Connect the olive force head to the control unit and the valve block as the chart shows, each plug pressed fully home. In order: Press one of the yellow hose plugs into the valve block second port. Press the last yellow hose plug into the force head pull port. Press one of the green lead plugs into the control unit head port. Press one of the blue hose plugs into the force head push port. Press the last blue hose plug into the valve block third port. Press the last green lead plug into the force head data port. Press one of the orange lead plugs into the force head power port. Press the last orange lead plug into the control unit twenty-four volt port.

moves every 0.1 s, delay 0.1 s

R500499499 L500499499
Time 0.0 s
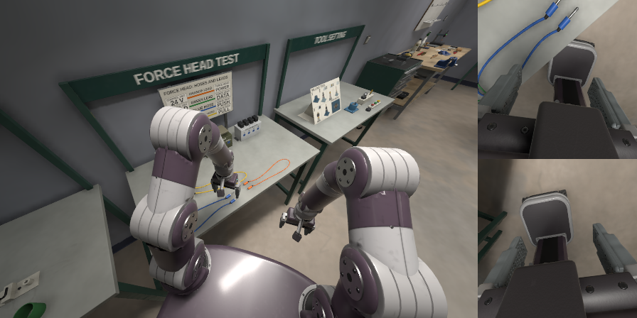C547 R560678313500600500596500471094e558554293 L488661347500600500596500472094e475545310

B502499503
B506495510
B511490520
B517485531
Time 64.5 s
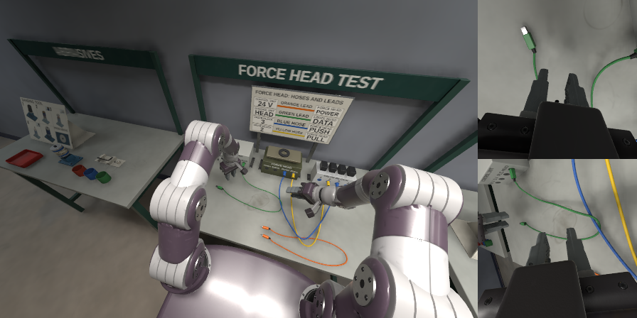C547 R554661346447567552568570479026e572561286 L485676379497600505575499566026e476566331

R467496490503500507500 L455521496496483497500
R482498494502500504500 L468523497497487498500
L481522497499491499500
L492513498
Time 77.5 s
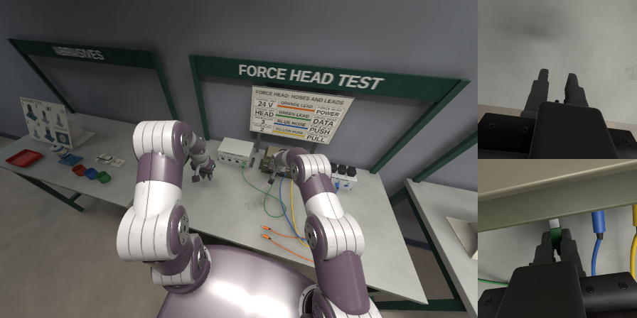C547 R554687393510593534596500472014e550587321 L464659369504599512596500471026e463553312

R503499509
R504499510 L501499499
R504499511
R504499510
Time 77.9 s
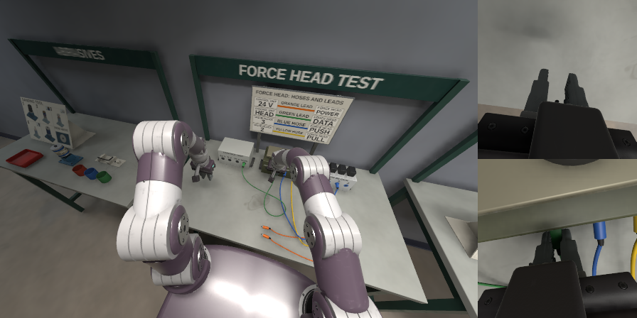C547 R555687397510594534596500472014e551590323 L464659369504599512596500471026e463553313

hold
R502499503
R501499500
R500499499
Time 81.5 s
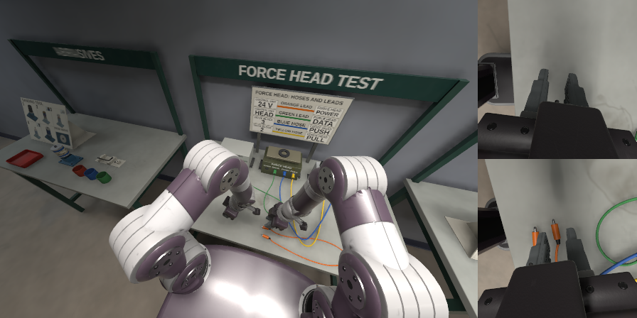C547 R534685320467594509526500596026e554564297 L488677331468593515543500590026e488559301

hold
hold
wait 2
R499499501
hold
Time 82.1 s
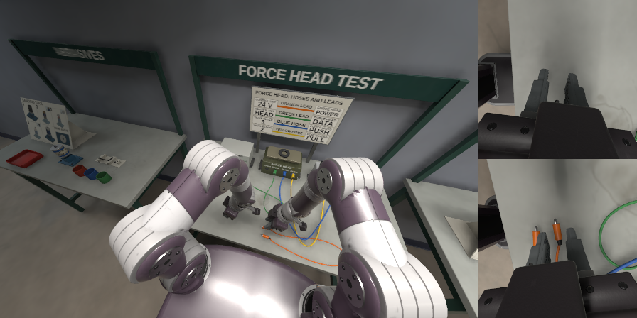C547 R534686320467594508526500597026e554564297 L488677331468593515543500590026e488559301

hold
hold
R500511497500500499500
R501521495500499498500
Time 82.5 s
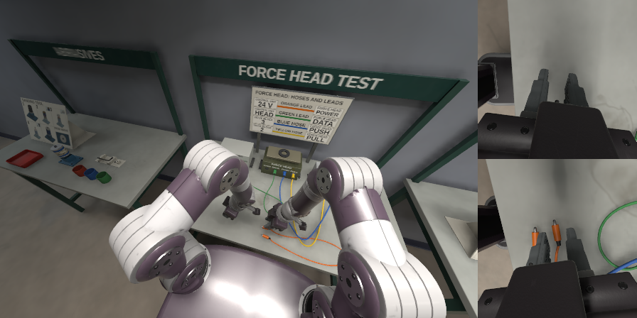C547 R534686321467594509526500597026e553566298 L488677331468593515543500590026e488559301

R501522496
R501516498
R500511499
R500507499
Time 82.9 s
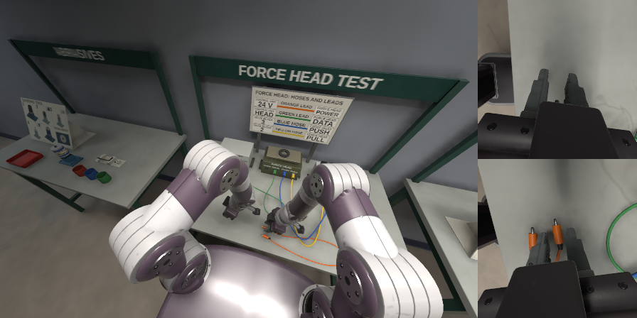C547 R534694319468595508525500597026e553572299 L488677331468594515543500590026e488559301

R500504499
hold
R500500499
hold
hold
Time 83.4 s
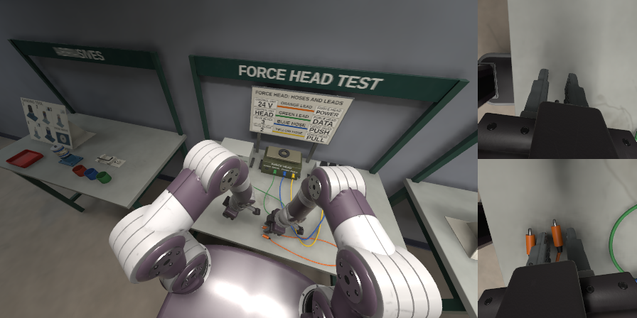C547 R535697319468595508525500597026e553574300 L488677331468593515543500590026e488559301

hold
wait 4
R500499498500500500474
hold
hold
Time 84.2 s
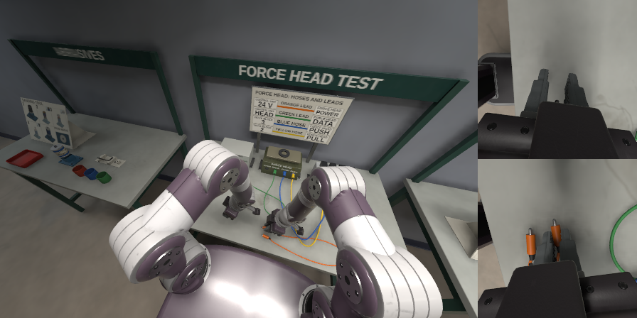C547 R535697319468595508525500597012e553574300 L488677331468593515543500590026e488559301

hold
R501495501500501500500
R503488502500504500500
R508482507500508501500e506485492
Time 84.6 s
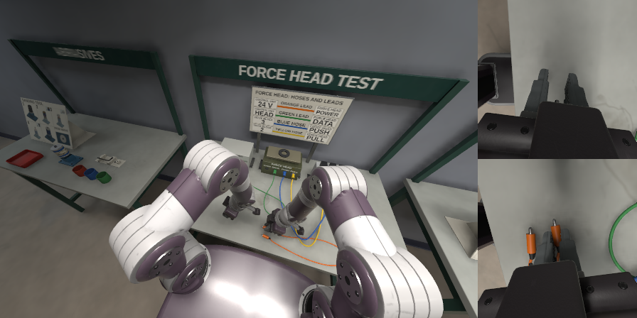C547 R535695319469595509527500596012e554572299 L488677331468593515543500590026e488559301

R515478514500513501500e510484489
R521478520500515501500 L505499497
R523482522500516500500 L514499493
R525485524500516500500 L525500488
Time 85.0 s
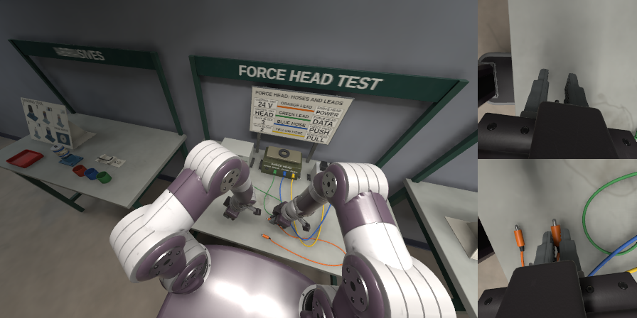C547 R543686328470594515547500588012e559566297 L491677330468593516543500590026e490560301

R526487525500516500500 L535501483
R527488525500516500500 L543501480
R527489525501516500500 L545502479
R524491523501514500500 L544503479499499499500
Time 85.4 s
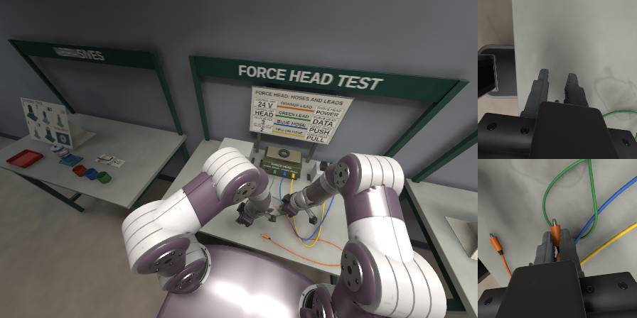C547 R554681338474594522566501575012e564563299 L507678322467593516543499590026e499562296

R520493518501511500500 L544504479
R512495512501507500500 L543507479
R505497505 L543510479
L537513482
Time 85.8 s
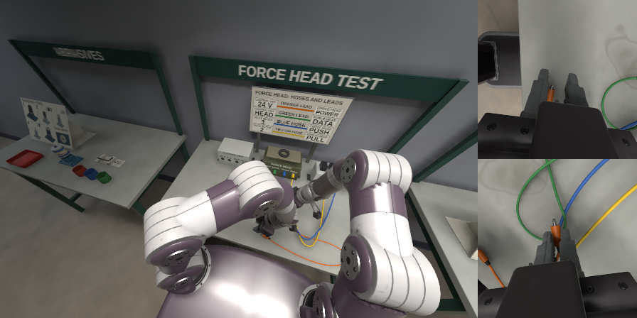C547 R560680344476594526574500567012e567563300 L525681313467593515542500591026e511568292

R499499499 L526516487
L515513493
L506506497
hold
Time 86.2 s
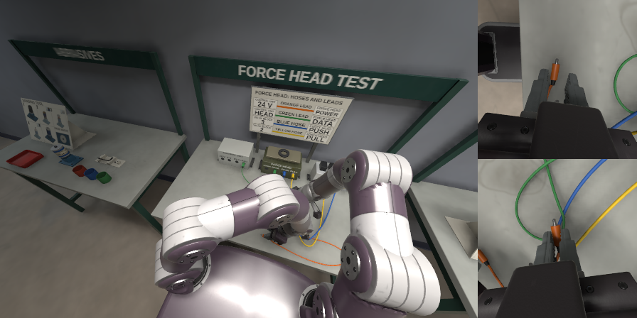C547 R560680344476594526574500567012e566563300 L533686310467593515542500591026e516573291

hold
hold
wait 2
L498500500
R498499499
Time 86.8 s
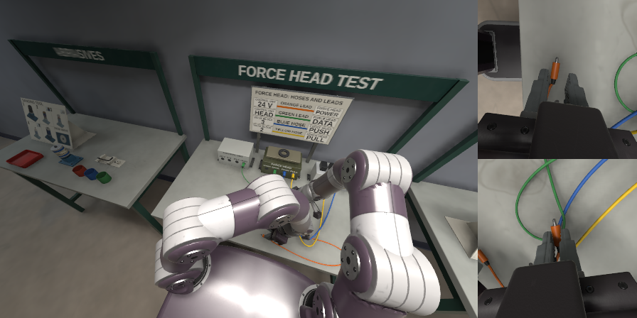C547 R560680344476594526574500567012e567563300 L533686310468594515542500591026e516573291

hold
hold
L499499499
L499501499
L498510498500500499500
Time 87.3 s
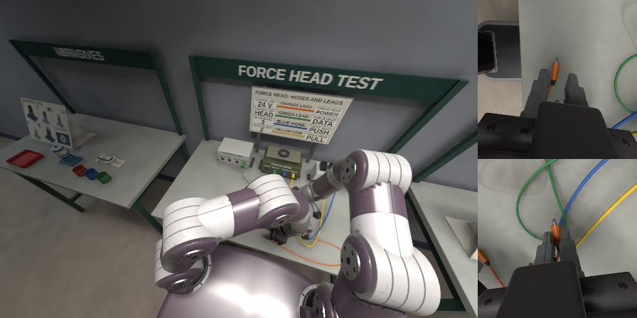C547 R560679344476594526574500567012e566562300 L533686310468594515542500591026e516573291

L497519497499500498500
L498520497499500498500
L499517498
L499512499
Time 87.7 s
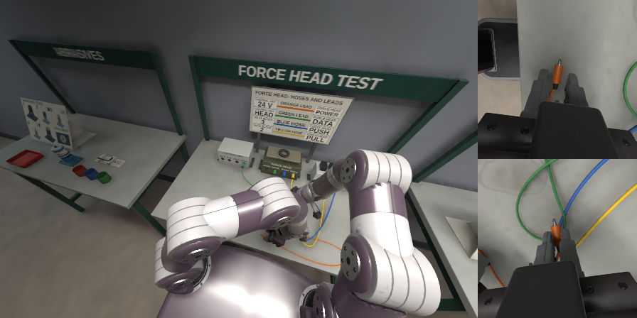C547 R560679344476594526574500567012e566562300 L532694309470594514542500591026e519578292

L499507500
L500504500
R499499500
L499500499
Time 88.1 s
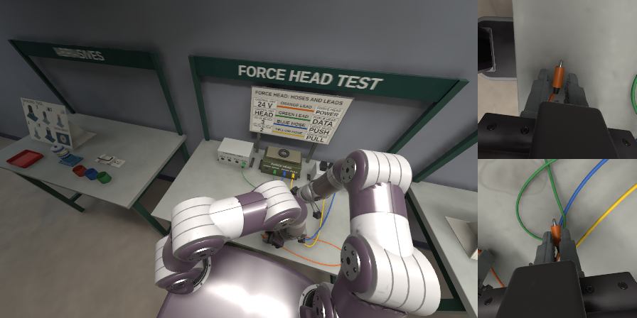C547 R560679344476594526574500567012e566563300 L532697309470594514542500591026e520580292

hold
hold
L499499499500500500474
hold
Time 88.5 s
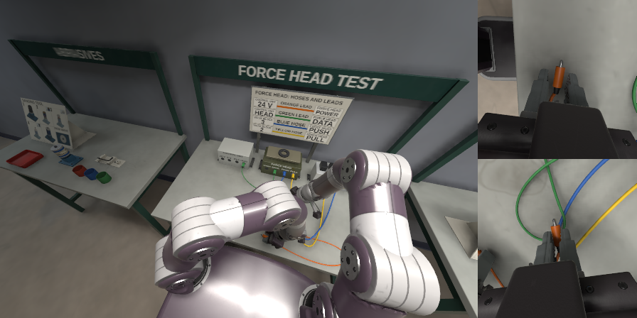C547 R560679344476594526574500567012e566563300 L532697309470594514542500591017e520580292

hold
L499500500
R499498500 L499498500
R496492503 L497489503500502499500
R492485509 L493478508500505499500
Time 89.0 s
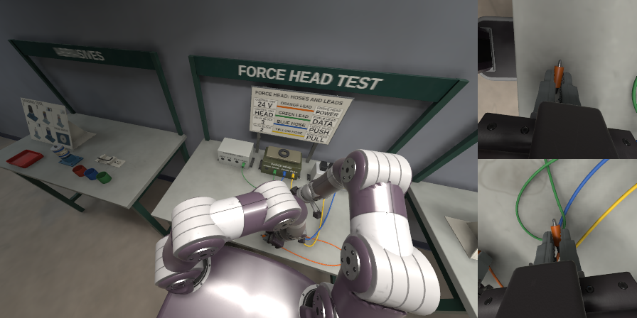C547 R560679345476594526574500567012e566562300 L532696309470594514542500591011e518579292

R485481520 L485470519499510498500
R479482528499500500500 L477467531498515498500
R478485531499503500500 L472470539498518497500
R481489529500507500500 L470475542498518497500
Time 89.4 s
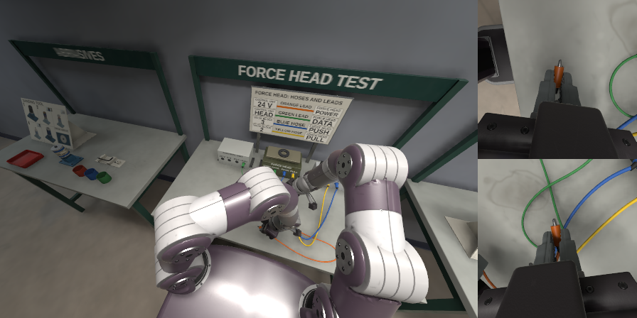C547 R553672354477594525574501567012e561559303 L526684320477596516557500582011e507566297

R485492524501511500500 L469480543498518498500
R487494521501514501500 L469482544497518498500
R489497519500515501500 L469485543497518498500
R490498520500516500500 L468488545497518498500
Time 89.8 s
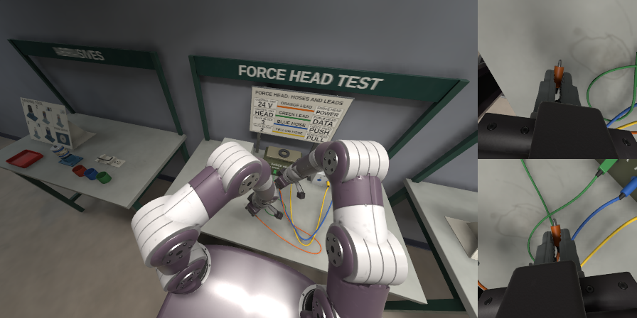C547 R548669365481594529585501553012e556560306 L514676338487598516577500564011e494559305

R491499520500516500500 L467490546498519499500
R491501520500516500500 L468491546498518500500
R492502519501516500500 L468493547499518500500
R492503519501516499500 L469495547500518500500
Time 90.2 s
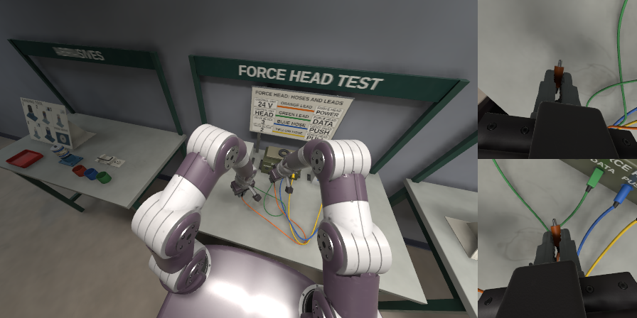C547 R544670373489594532595501532012e551564309 L501672358493599515591500541011e484557316

R493505519500516500500 L469497548501519501500
R494507518500516500500 L469498549502518501500
R495509518501516500500 L470501549504518501500
R496510517501516500500 L471504549505518501500
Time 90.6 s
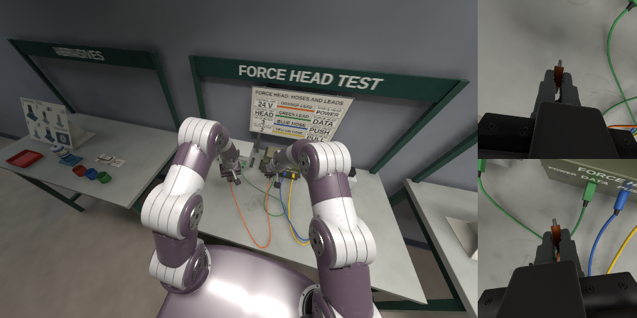C547 R541673382497594534600500510012e547570314 L488671378498599517599499515011e476561326

R497512516500516500500 L472507550507518501500
R498514514500516500500 L474511550508518500500
R500516513501516500500 L478517548509518500500
R501517511501515500500 L482522545509517499500
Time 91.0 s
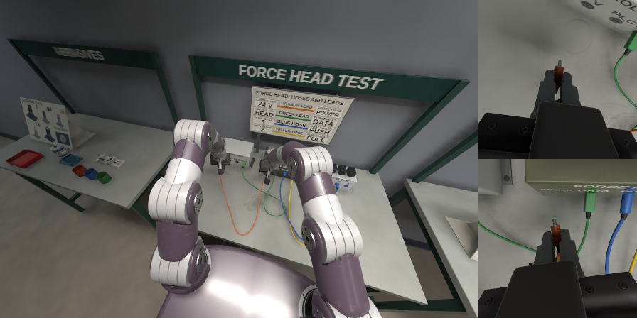C547 R540679389505594534599500486012e544580318 L477675400504597525599499488011e468572337

R502516508500511500500 L490524535507513499500
R503513505500508500500 L497522523505508499500
R502507502 L500514510504504500500
L501504502
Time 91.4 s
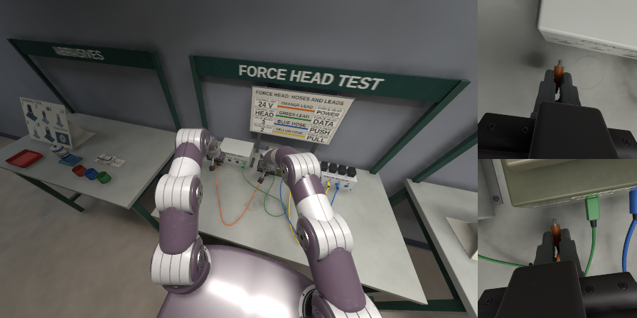C547 R540686392510594532596500471012e543587320 L473685413510594532596500472011e465583343

hold
hold
hold
hold
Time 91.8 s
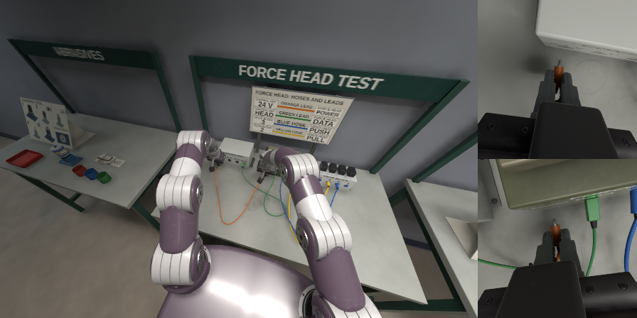C547 R540686393510594533596500471012e542587321 L473686413510594533596500471011e465583343

R502499499 L501499499
L502499499
R502499498
hold
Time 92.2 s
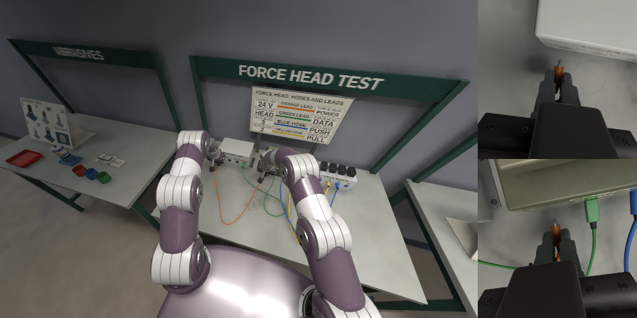C547 R541686393510594533596500471012e543587321 L473686413510594533596500471011e466583343

hold
hold
R501499503 L503498502501500500500
R502500507 L505498506502499499500
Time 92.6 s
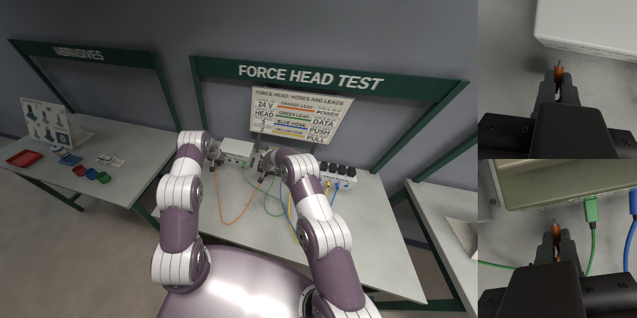C547 R541686393510594533596500471012e543587321 L474686414510594534596500471011e466584343

R503500508 L505498507
R503499507 L504499507
R502498507 L503499506
R503499506 L503498507
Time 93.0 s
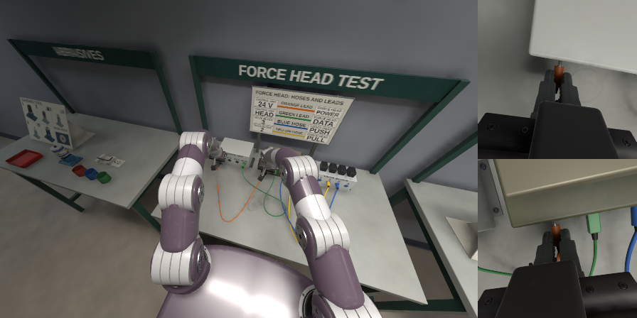C547 R542686397510594532596500471012e544591322 L475686417510593534596500472011e466586345

R504499510 L503498510
R504499513 L504498513
R504499512 L504498512
L503499510
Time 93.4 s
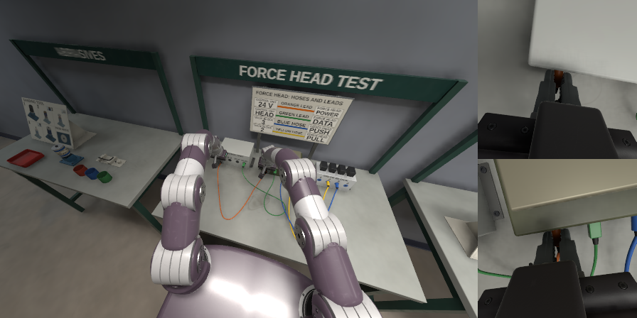C546 R543686401510595531596499471012e545595325 L476686421510594533596499472011e467589348

R502499503 L501499503
R501499499 L500499500
L500499499502500500500
R501499499
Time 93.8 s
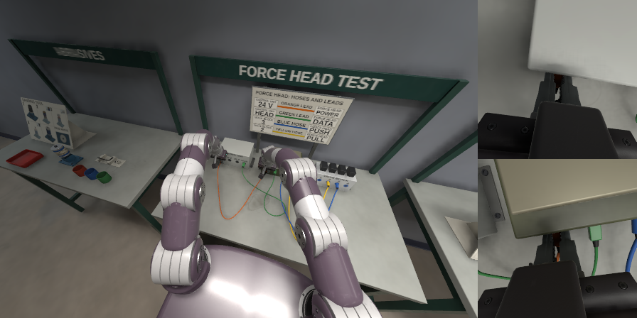C547 R542686399510594532596500471012e544593324 L476686420511593534596499472011e467588346

hold
hold
R501499499500500500515 L501499499500500500515
R500497498 L500498498
R500488496 L500488496
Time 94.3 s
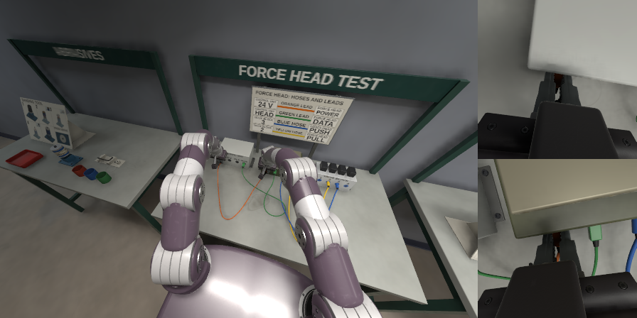C547 R542686399510594532596500471026e544592323 L476686419510593534596500472026e467587345

R499476493500500500500 L499476493
R498466486 L496465487
R497460478500500500540 L493460480500500500540
R498462471500500500540 L489461474500500500540
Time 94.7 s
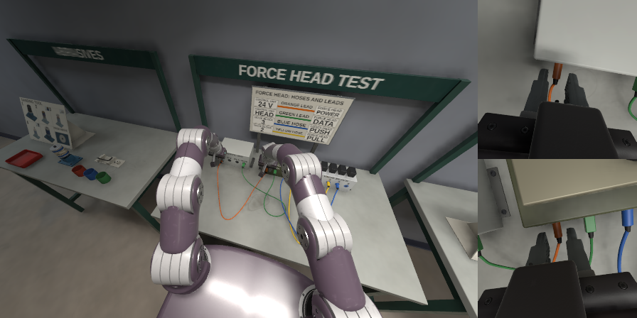C547 R541675395510594532596500471041e544579318 L474675415510593535596500472041e465575339

R499465467500500500524 L485465470500500500524
R500470463 L481470467
R501475461 L480475467
R501481465 L482481470
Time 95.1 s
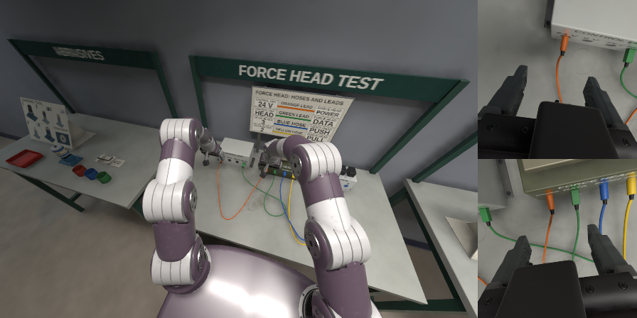C547 R541662381510594533596500471081e544562307 L467661404511593536596500472080e461561328

R501488472 L486487477
R501495484 L493494487
R501499494
L500500498
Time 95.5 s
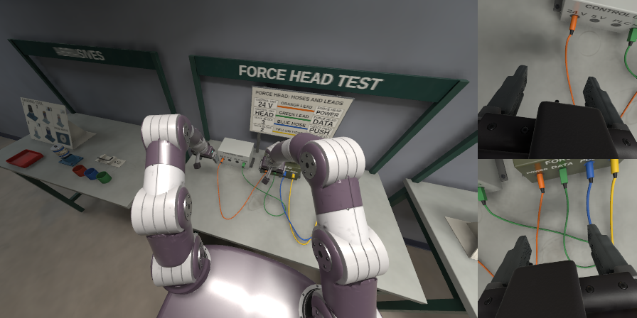C547 R541657373510594533596500472081e544556303 L463657397511593536596500472080e460557324

hold
hold
hold
hold
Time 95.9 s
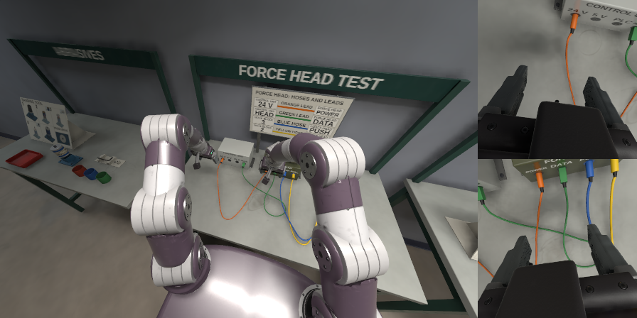C547 R541657372510594532596500471081e544557302 L462657396511593535596500472080e460557323

hold
hold
hold
hold
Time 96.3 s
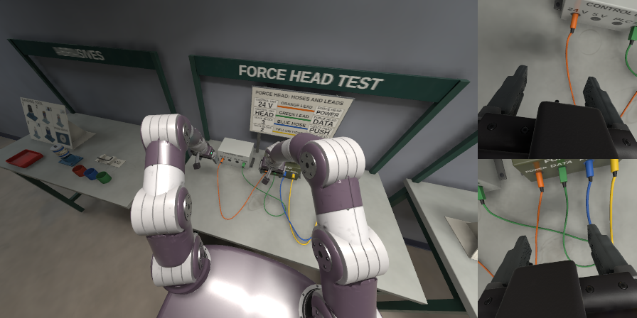C547 R541657372510594532596500471081e544557302 L462657396511593535596500472080e460557323

hold
hold
hold
hold
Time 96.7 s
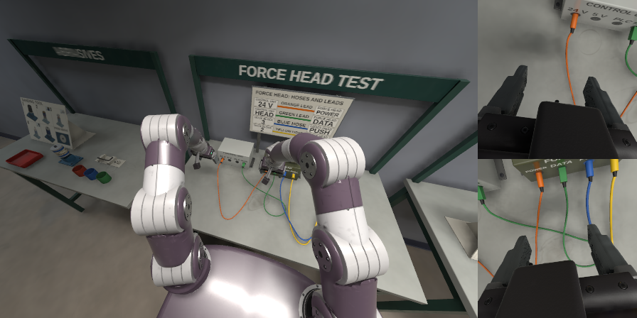C547 R541657372510594532596500471081e544557302 L462657396511593535596500472080e460557323

hold
hold
hold
hold
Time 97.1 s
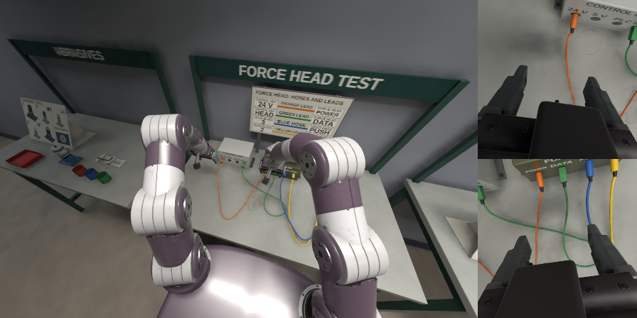C547 R541657372510594532596500471081e544557302 L462657396511593535596500472080e460557323

done
